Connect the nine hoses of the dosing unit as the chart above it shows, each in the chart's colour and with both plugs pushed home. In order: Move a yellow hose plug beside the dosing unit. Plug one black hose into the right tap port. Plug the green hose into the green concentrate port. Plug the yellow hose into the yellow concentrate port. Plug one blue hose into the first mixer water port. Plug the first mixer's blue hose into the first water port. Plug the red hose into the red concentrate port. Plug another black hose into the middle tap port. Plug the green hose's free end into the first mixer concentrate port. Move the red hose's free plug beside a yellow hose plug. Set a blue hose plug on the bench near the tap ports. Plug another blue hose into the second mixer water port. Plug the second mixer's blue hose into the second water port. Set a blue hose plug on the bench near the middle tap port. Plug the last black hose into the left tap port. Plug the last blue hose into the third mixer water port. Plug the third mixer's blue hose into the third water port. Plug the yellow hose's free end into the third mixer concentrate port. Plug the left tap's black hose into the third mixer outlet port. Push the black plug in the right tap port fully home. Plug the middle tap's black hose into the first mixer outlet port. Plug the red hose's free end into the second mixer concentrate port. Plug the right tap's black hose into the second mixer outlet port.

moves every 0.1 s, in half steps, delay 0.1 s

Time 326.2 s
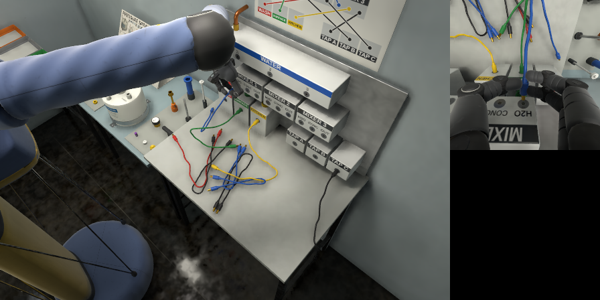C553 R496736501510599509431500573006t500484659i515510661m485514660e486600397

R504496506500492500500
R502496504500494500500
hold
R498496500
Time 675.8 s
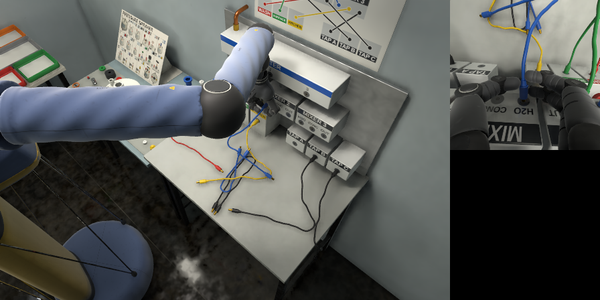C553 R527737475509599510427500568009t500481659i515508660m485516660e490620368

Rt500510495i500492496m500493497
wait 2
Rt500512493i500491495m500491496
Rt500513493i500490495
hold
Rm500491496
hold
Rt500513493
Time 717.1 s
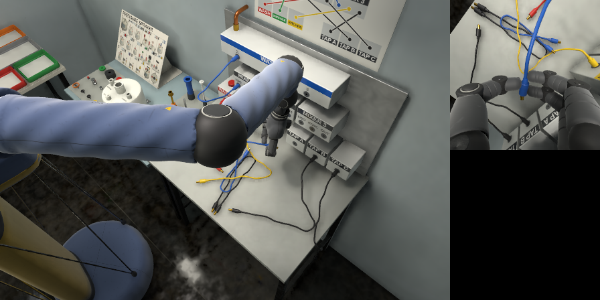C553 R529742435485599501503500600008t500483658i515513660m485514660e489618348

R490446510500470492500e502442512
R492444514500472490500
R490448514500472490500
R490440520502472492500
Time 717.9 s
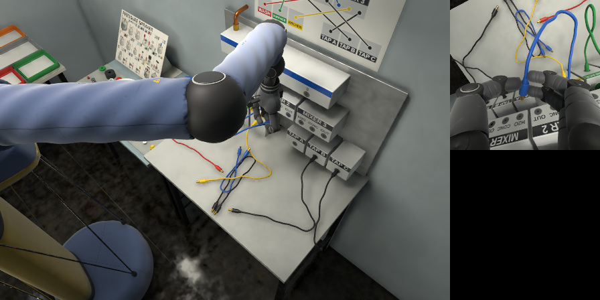C553 R527720443498600499461500592008t500483658i515513660m485514660e489599348

R481448544502474496500
R481450544502474496500
R481452546502474498500
R483454548502476498500
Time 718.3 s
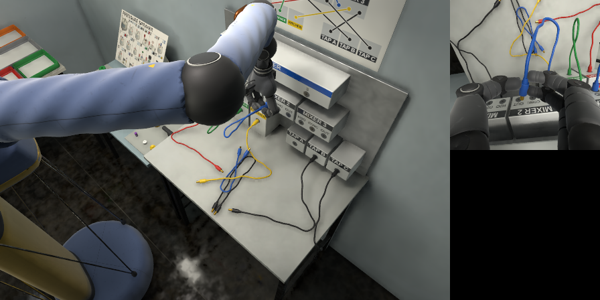C553 R524710452501600501443500582008t500483658i515513660m485514660e489593353

R485458550502476498500
R491460552504476496500
R495464554504478496500e499482536
R501476548504484496500
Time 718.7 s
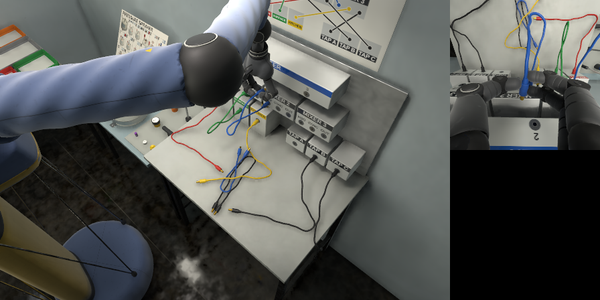C553 R522702463503600503430500571008t500483658i515513660m485514660e488588359

R505488542504490496500
R507496532504494496500
R504494522504496498500
R500496512
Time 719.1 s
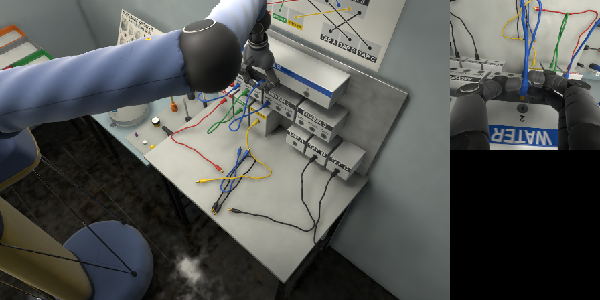C553 R523700471505600506425500566008t500483658i515513660m485514660e488586365

hold
hold
hold
hold
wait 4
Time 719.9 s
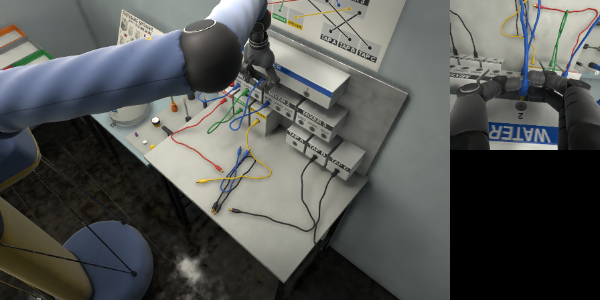C553 R524700472505600507424500565008t500483658i515513660m485514660e488586366

hold
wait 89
R498496502
R500496504500498498500
R502496506
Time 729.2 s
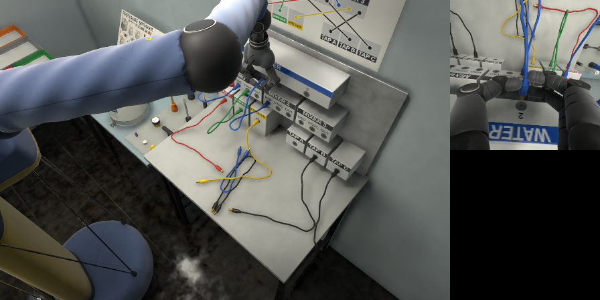C553 R524700472505600507424500565008t500483658i515513661m485514660e488586366

R504496508
R504496508
R504496508500498500500
R504496506
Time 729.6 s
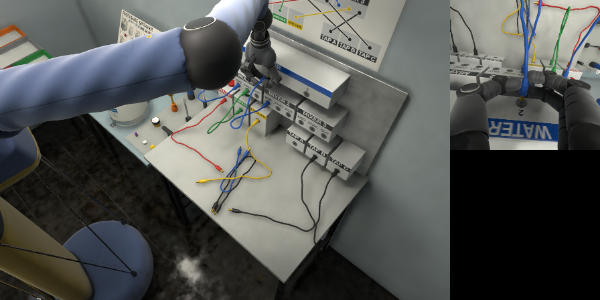C553 R525700474506600507424500565008t500483658i515513661m485514660e488586368

R502496504
R498496502500500498500
R496496502
hold
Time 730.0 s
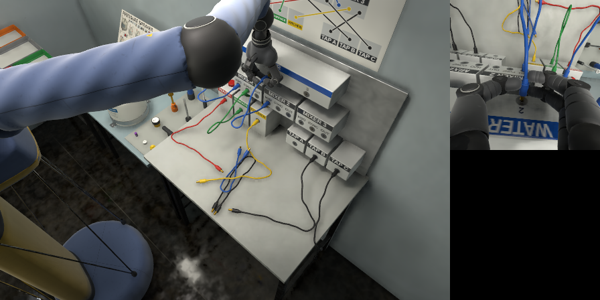C553 R526700475506600507423500564008t500483658i515513661m485514660e488586369

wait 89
R498496500
hold
R498496502
R500496502
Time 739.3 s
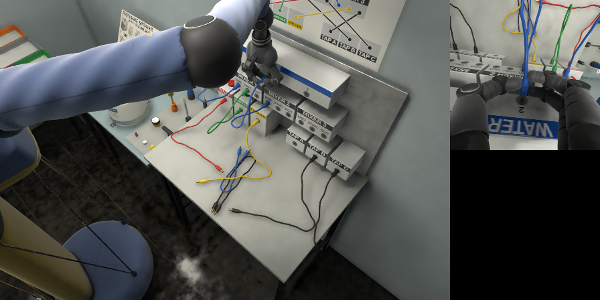C553 R527700475506600507423501564008t500483658i515513661m485514660e488586369

R500496504
R500496504
R500496504
R500498504
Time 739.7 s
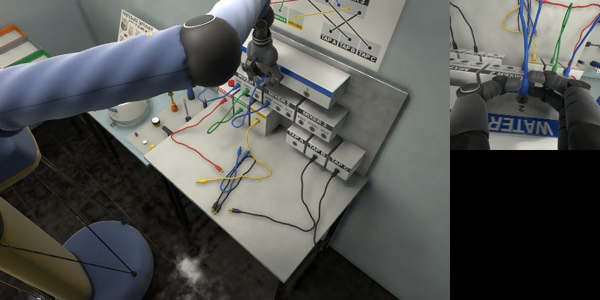C553 R527699476506600507423501564008t500483658i515513661m485514660e488586370

R502496504
R502496506
R502496506
R502496506
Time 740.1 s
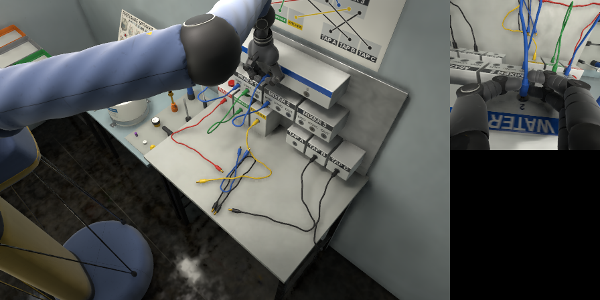C553 R528699476506600507423501564008t500483658i515513661m485515660e488587371

R504496506e498498516
R502496506
R502494506
R496498500
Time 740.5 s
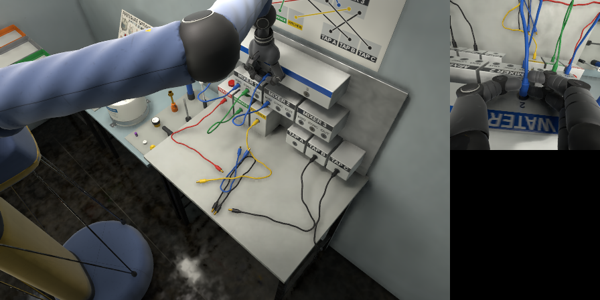C553 R529699477506600507423500564008t500483658i515513661m485514660e488586372

hold
hold
hold
hold
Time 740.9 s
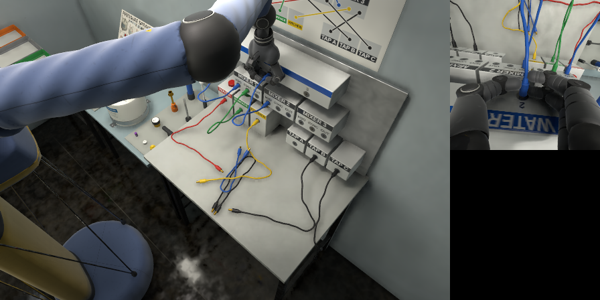C553 R528700477506600507423500564008t500483658i515513661m485514660e488586372

hold
R498496500t500508496
Rt500504498i500497497m500496498
Rt500499499i500503498m500502499
Rt500496500i500506499m500505500
Ri500506500m500505500
Rt500497501m500504500
